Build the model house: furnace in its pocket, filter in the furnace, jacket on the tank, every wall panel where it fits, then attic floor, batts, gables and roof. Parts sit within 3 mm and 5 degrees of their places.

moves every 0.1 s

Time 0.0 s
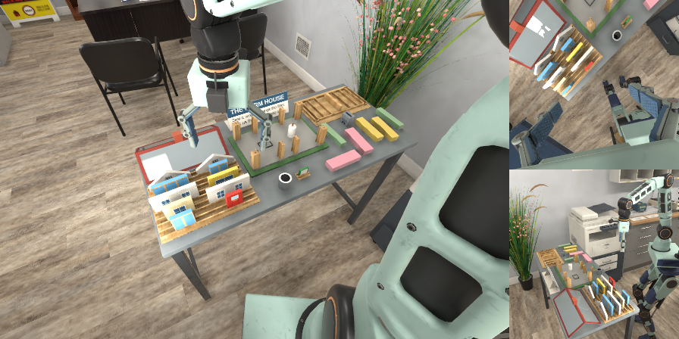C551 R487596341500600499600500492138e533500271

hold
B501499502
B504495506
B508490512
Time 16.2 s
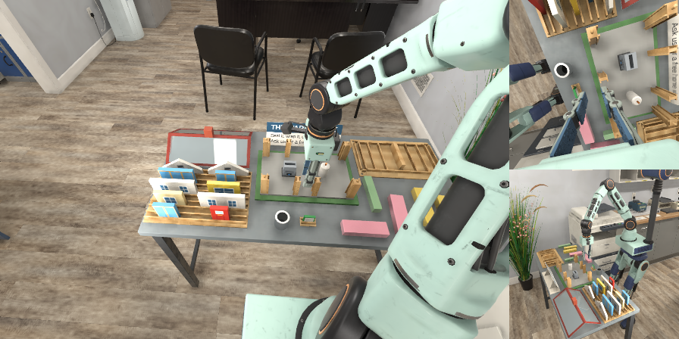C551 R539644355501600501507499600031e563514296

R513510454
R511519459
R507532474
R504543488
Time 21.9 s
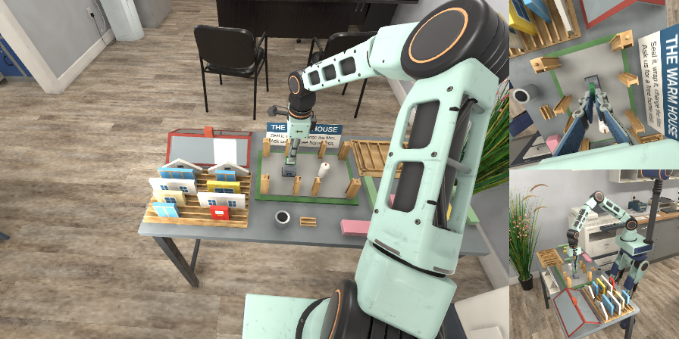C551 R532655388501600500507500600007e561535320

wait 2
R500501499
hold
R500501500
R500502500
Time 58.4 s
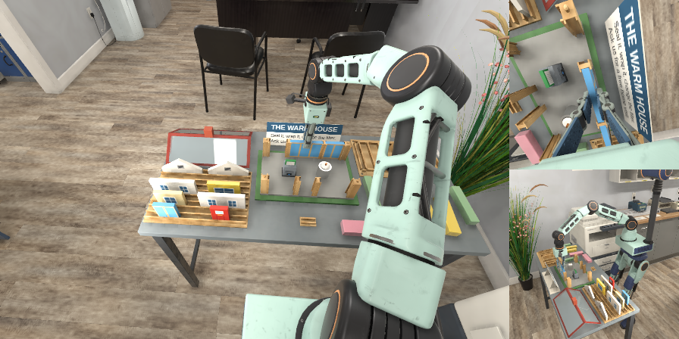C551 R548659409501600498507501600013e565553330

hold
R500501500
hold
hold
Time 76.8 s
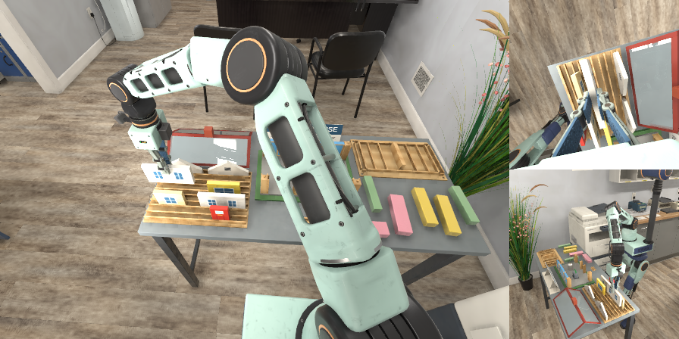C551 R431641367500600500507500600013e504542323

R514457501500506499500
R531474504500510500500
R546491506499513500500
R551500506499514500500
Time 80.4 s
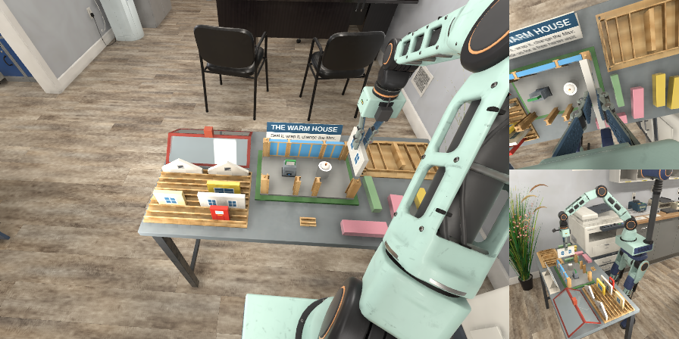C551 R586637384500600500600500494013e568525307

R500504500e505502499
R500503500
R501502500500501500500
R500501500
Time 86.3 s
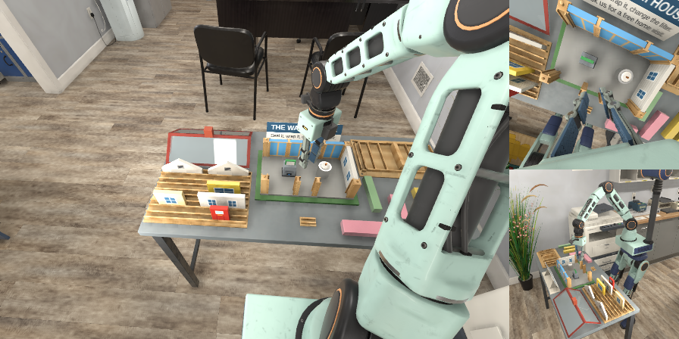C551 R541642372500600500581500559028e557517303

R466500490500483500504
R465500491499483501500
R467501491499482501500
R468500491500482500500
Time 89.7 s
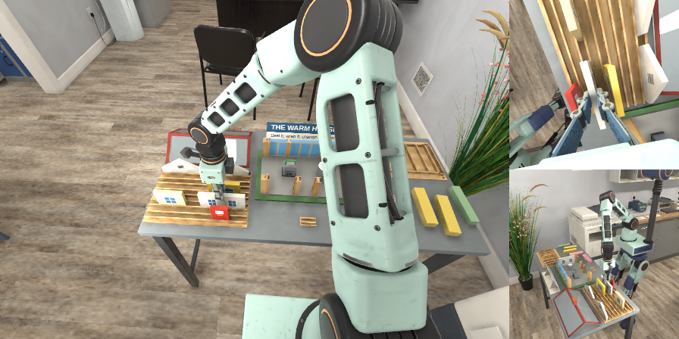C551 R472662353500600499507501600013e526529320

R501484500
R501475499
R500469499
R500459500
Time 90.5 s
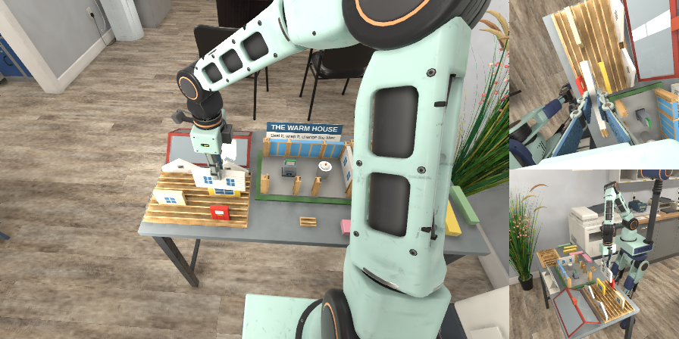C551 R474631354500600500514500599013e533516306

R511486511499515500500
R514494514500518499500
R514497515500519499500
R514499515500518500500
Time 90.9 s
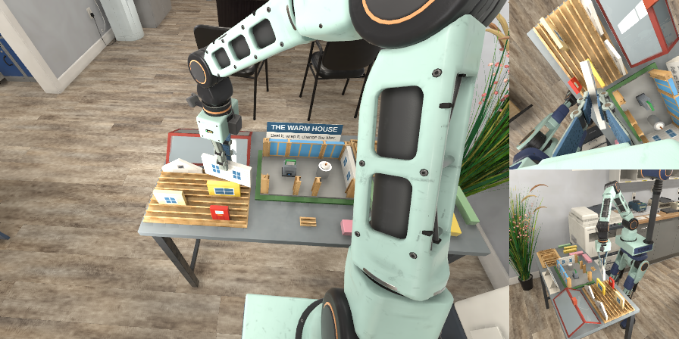C551 R479629359500600499536500593013e534515305

R515500515500517500500
R515501515500517500500
R515501515501518500500
R514500515501518500500
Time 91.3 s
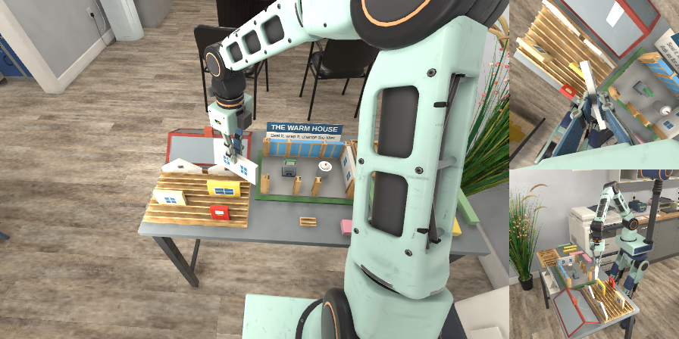C551 R487629367500600500563500578013e535515305

R514499515500518500500
R515499516500518500500
R515500517500518500500
R515500515500517500500
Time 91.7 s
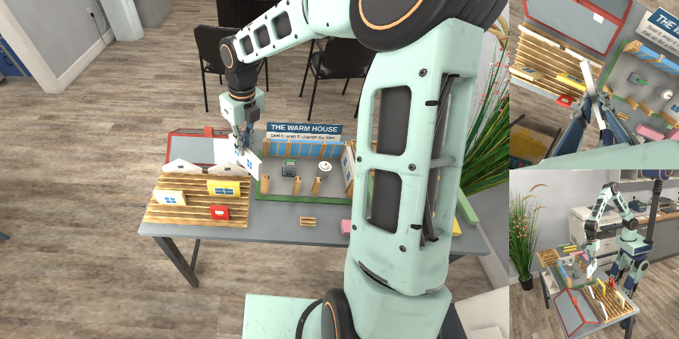C551 R494629374499600499582501558013e536517307

R515500514500517499500
R515500515501518499500
R515500516501518500500
R515499516500517500500
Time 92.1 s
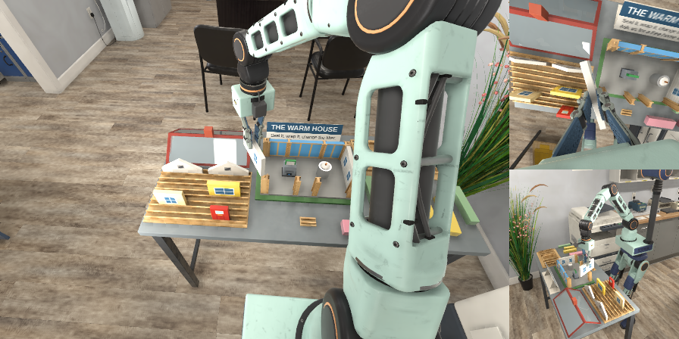C551 R501629380500600500594500534013e536518309

R515500516500517500500
R515501516500518500500
R514502516501518500500
R514505515501518500500e504507508
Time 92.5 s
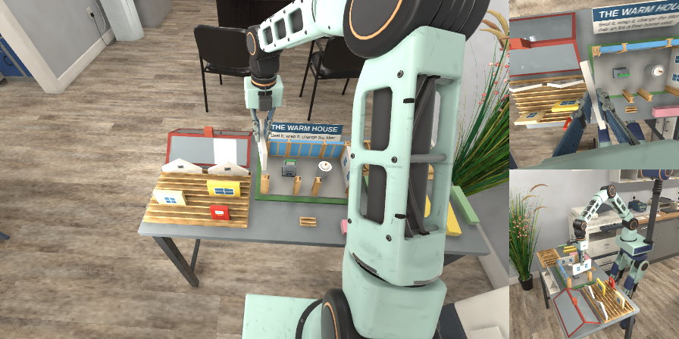C551 R508630387500600500600501507013e536521312

R512509512500516500500
R508513508500511500500
R503514503
R500509500
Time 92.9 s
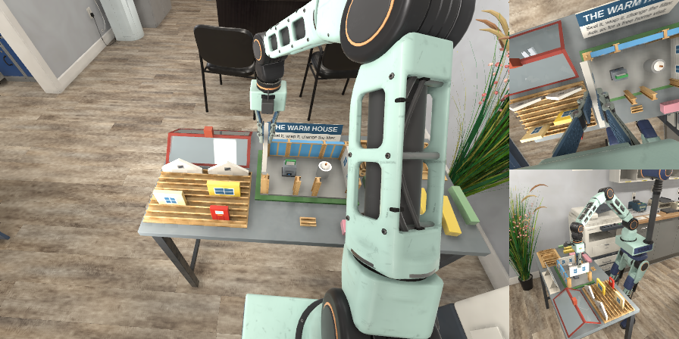C551 R511635390499600500600501494013e537524316

R501504500
R501503500
R500504500
R500505500
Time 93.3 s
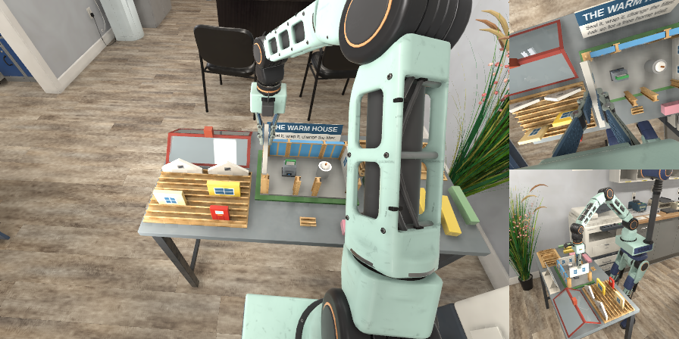C551 R511637390500600500600500494013e537525316

R500504500
R500503500
R500502500500501500500
hold
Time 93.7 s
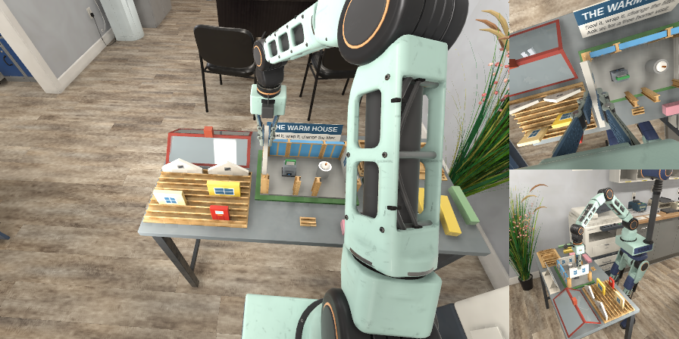C551 R511638390500600500600500493013e537525317

hold
R500500500499500500500
R500499500
R500499500498500500500
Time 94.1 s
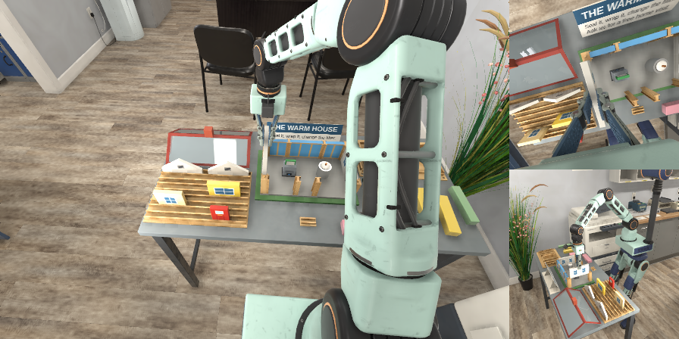C551 R511638390500600499600500493013e537526317

R501498500
hold
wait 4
R500500500
R500501500
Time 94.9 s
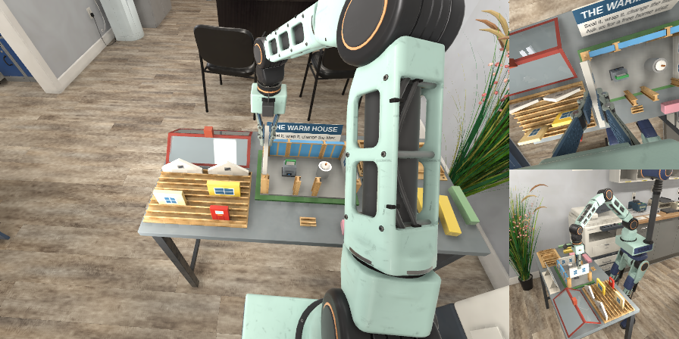C551 R511638390500600498600500493013e537526318

R500502500
R500502500
R500502500
R500503500
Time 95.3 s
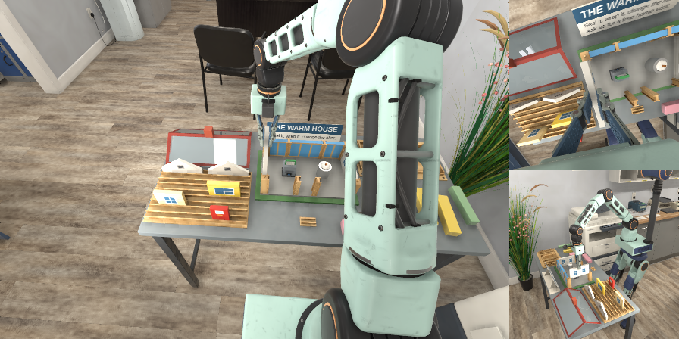C551 R511639390500600498600500493013e537526318

R500503500
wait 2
R500500500
hold
R500501500
R500504500501499500500
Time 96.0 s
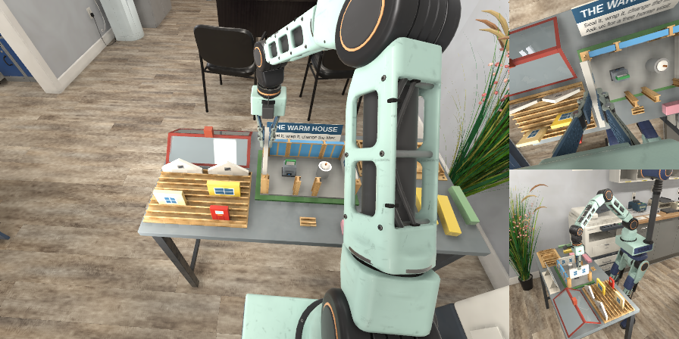C551 R511640390500600498600500493013e537527318

R500507500
R500510500
R500513500
R500514500
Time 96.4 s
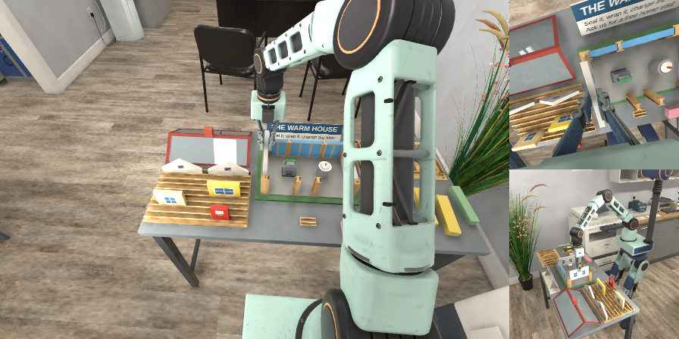C551 R511643390500600498600500494013e537528320

R499514500
R500516499
R500517499
R500515500
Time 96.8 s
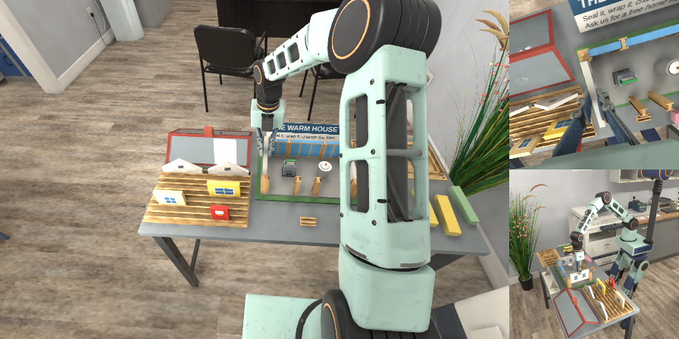C551 R511651390500600498600500494013e537531322

R500513500
R500512500
R500510500
R500506500
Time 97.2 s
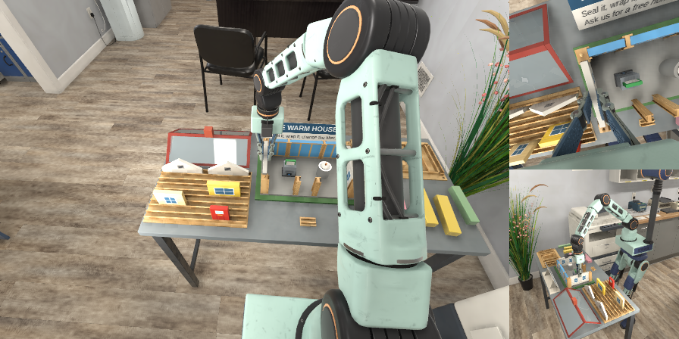C551 R511656390500600498600500494013e536534324

R500504500
R500503500
R500502500
hold
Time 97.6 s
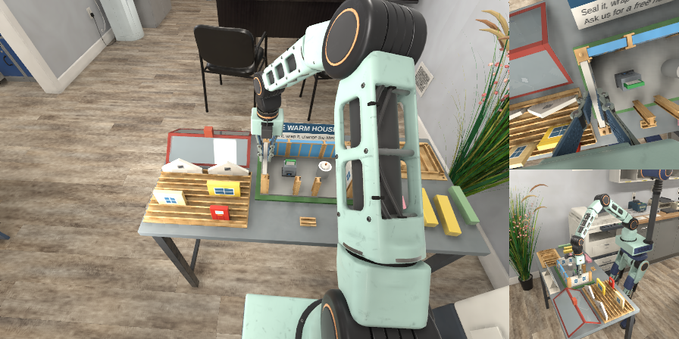C551 R511658390500600499600500494013e536534325

hold
R500501500500500501515
hold
hold
hold
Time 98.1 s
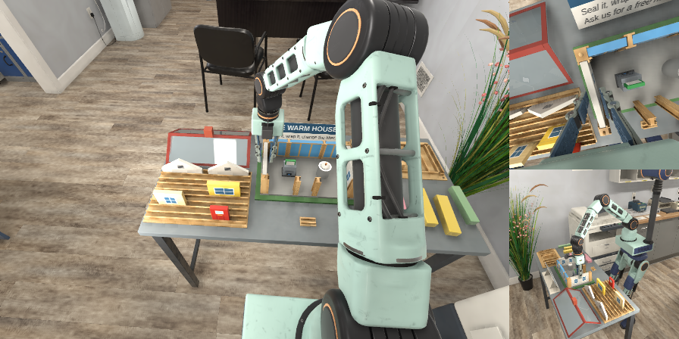C551 R511658390499600499600501494029e536534325

hold
hold
R500493500
R500485499
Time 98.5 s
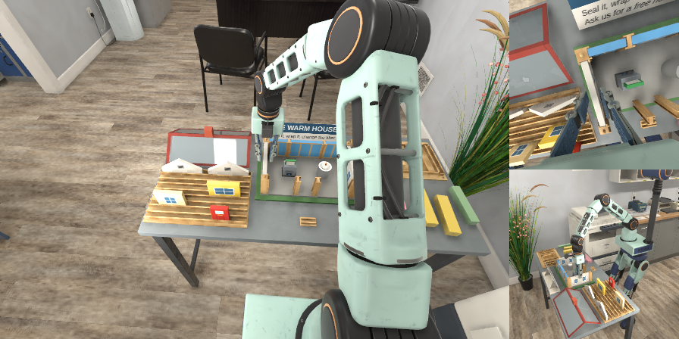C551 R511656390499600499600501494028e537534324

R500477499500498500500
R500473498499496499500
R497474497500490500500
R493480495500484500500
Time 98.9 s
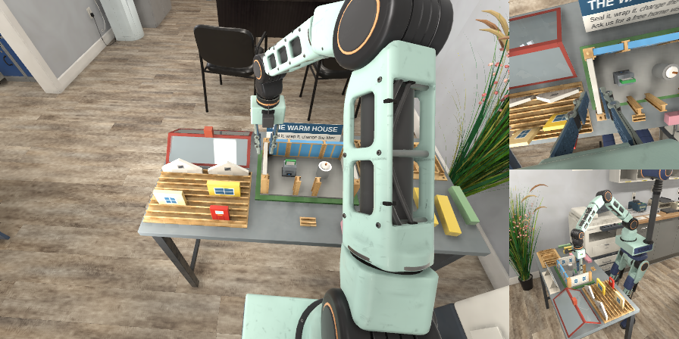C551 R510645389499600499600501505028e537528320

R490487492500482500500
R485491491500482500500
R483495488500482500500
R482498487500482500500
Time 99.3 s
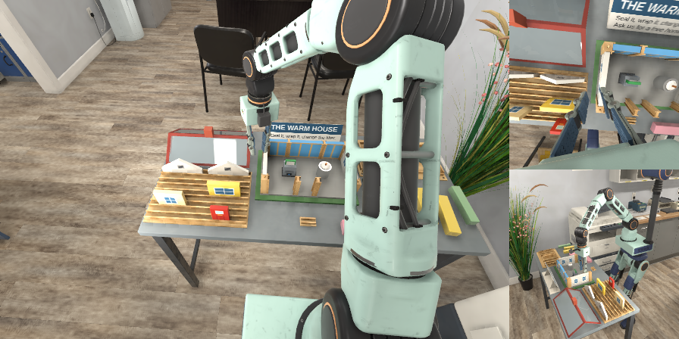C551 R503642384500600499595501532028e537525317

R481500487500482500500
R482500488500482500500e500500500
R483500488500482500500
R484500488500483500500
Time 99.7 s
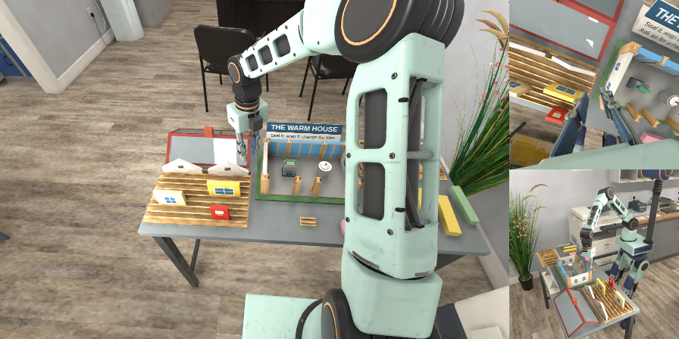C551 R495642379500600499582500557028e536524316

R482500487499482500500
R482500487499482500500
R483500487500482500500
R483500486500482501500
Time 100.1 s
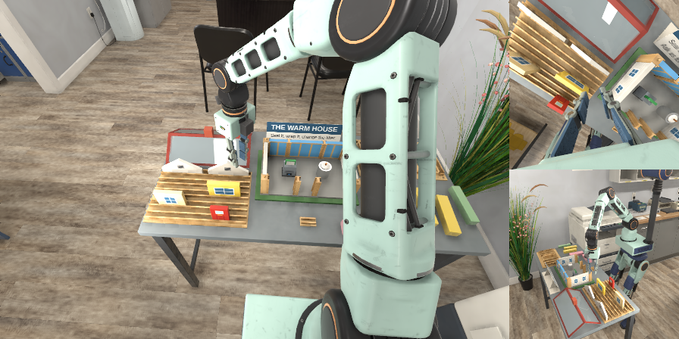C551 R487642373500600499563501577028e534524316

R483500486500482501500
R484501487500483500500
R482503487500483500500
R483505488500482500500
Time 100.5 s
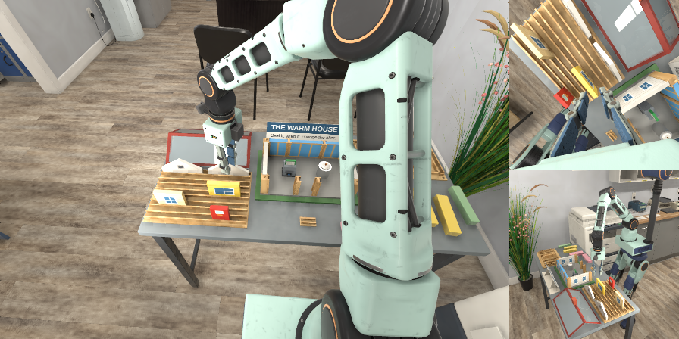C551 R480642368500600499544501590028e533524315

R485510490500482500500
R489515492500482500500
R493519495500482500500
R496521497500483501500
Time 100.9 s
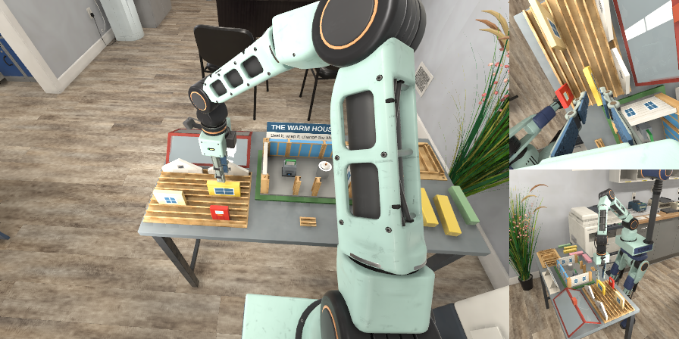C551 R474649364501600499514500599028e531527318

R499526499500489501500
R500529500500496500500
R500525499
R500517500
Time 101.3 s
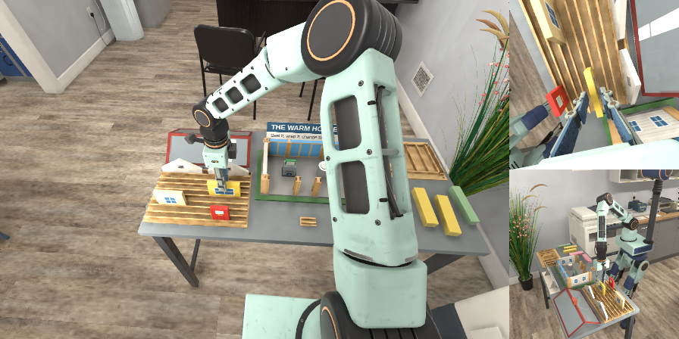C551 R474660364501600499507501600028e529533323

R500508499
hold
hold
hold
R500500501500500500497
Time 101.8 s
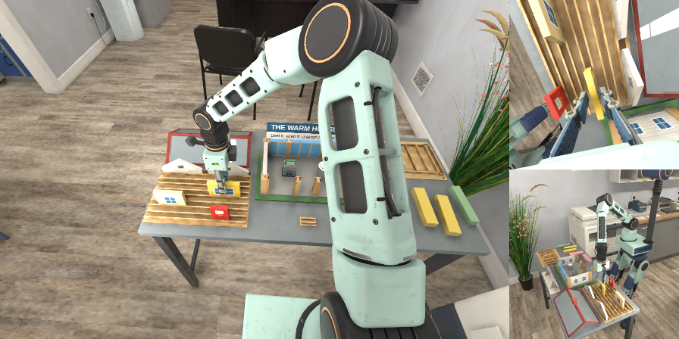C551 R474662364501600499507501600028e528534324

R500500502500500500472
R500500502
hold
hold
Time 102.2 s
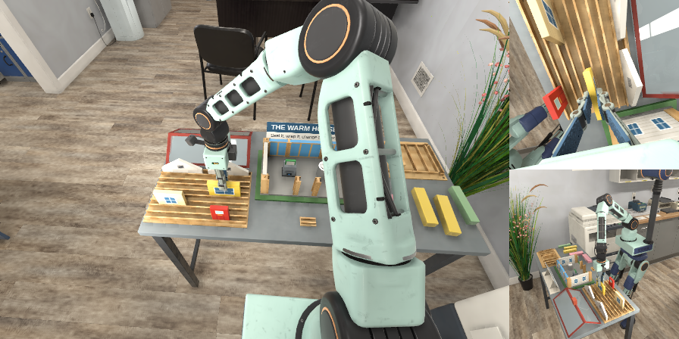C551 R474662364501600499507501600013e529534324

hold
hold
R500498500
R500497500
R500495500
